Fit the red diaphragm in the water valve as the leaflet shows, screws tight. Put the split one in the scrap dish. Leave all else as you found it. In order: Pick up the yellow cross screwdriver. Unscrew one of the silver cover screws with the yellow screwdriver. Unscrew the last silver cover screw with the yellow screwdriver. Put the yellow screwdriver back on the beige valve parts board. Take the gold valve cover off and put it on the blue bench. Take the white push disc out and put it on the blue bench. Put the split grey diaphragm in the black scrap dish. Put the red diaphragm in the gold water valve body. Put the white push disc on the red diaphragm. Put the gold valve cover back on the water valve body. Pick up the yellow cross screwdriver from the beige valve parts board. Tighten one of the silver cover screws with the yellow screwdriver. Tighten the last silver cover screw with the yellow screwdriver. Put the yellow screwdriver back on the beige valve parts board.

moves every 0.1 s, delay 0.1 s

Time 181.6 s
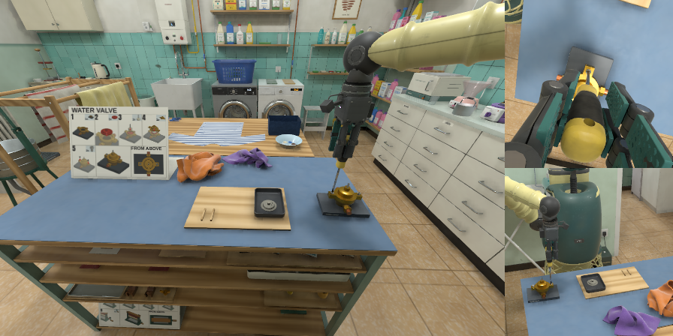C533 R564562371502600498517502599031e634489276

R501495500500502500500
R500494497500473500500e511510502
R500497494500453500500e519519506
R500501493500445500500e522524507
R501500495499443500500e522525507
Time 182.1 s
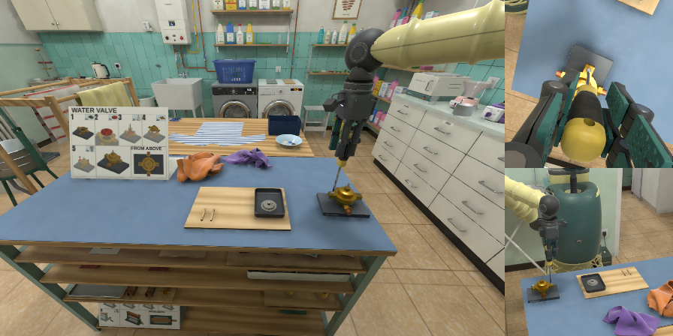C533 R564561369502600499486502599031e635490275

R502499495499443500500e521525507
R503500494500444500500e520524505
R504501495500445500500e518523504
R504500497500445500500e517523505
R505500498500445500500e515522505
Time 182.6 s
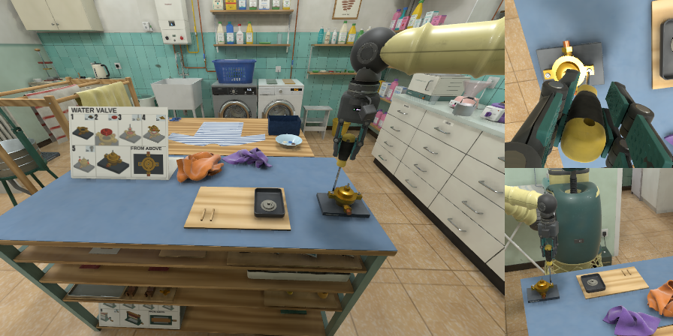C533 R566561367503600501407502537031e646503279

R506500499500446500500e514521504
R506501500500447500500e512521505
R505501502500447500500e510520506
R504500503500447500500e508518507
R503499504500447500500e507517507
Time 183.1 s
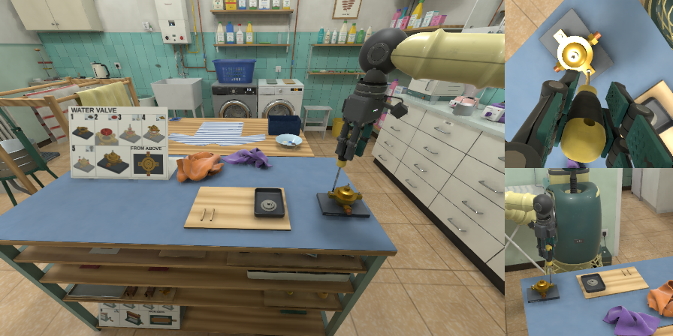C533 R569561367500600503418502442031e653514281

R503500505500447500500e506517508
R502500505500448500500e505516509
R502500504501448500500e504514508
R501499505501447500500e502513509
R499499506500447500500e500512511
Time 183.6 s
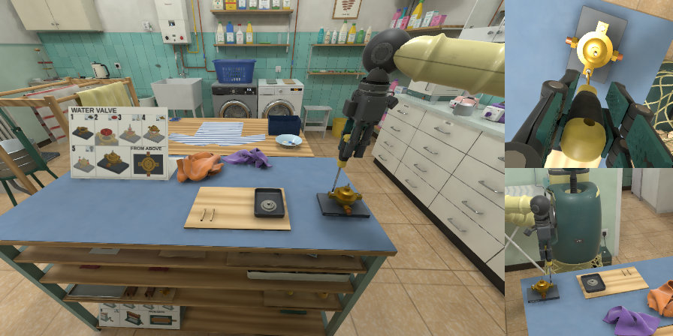C533 R570561369498600502503502400031e656523285

R497500506500447500500e499512513
R496500506500447500500e499512513
R495500504500447500500e498511512
R495500503500448500500e497510512
R495500501501456500500e497508510
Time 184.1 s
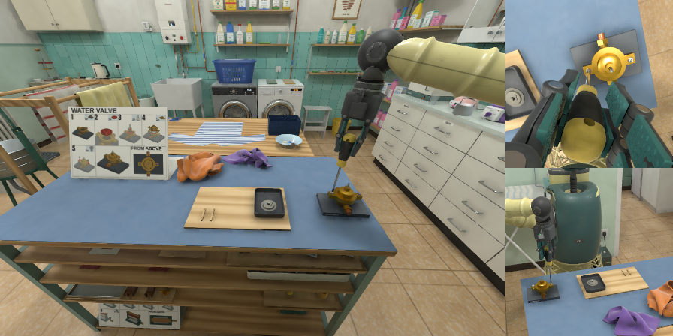C533 R569561372497600499585502447031e656529292

R497499500501475500500
R498500500500492500500
hold
hold
R500499500
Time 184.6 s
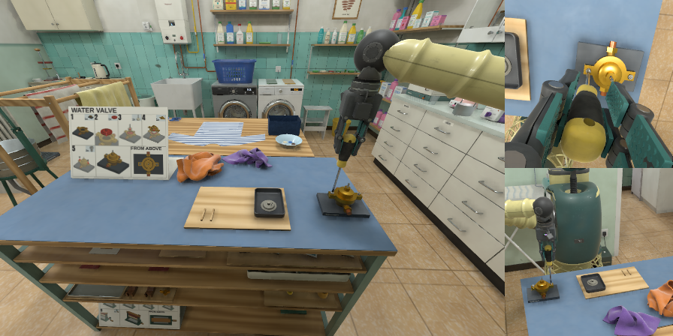C533 R568561373497600498597502476031e655532294

hold
R500503500
R500509501500502500500
R502508500500518500500
R504506498500539500500e503496492
R505506497500550500500e504495489
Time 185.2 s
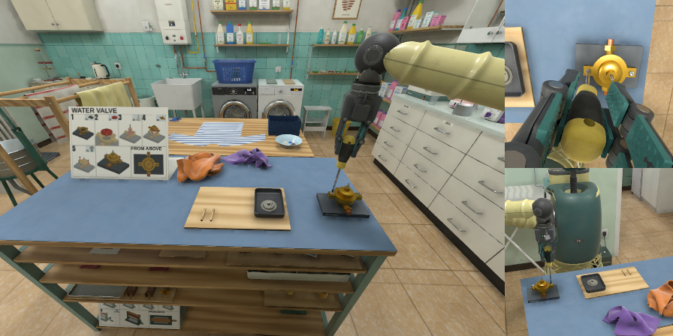C533 R569562373497600499591502459031e656531294

R504506496500552500500e503493489
R502505495500553499500e502491489
R501505494500553499500e501490489
R502505496499553500500e500489490
R501505496499553500500e499488490
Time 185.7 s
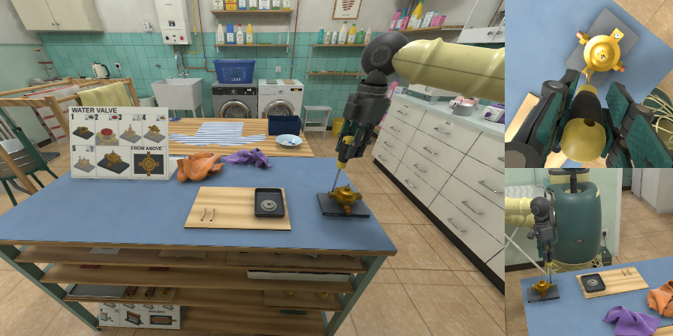C533 R570562370497600502518503402031e657527287

R498505494500553499500e498487491
R496505494500553498500e497486492
R496505496499553499500e495485494
R496505497499553500500e493484495
R496505497499553500500e492483495
